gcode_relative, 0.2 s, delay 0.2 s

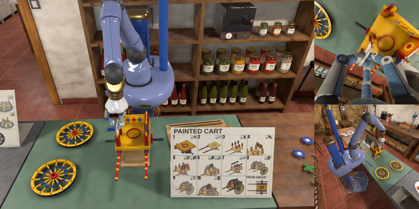R 491 -69 241, 1 -5 -100, -1 100 -5, 1, tips 0 -13 146, 5 4 146, -6 4 145. Base. Camera 1283 94 937, -80 1 -60, 2 100 -2

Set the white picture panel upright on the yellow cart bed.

G91 G1 X-0.6 Y1.1 Z-20.7 A0.0 B0.0 C0.0 S3.9
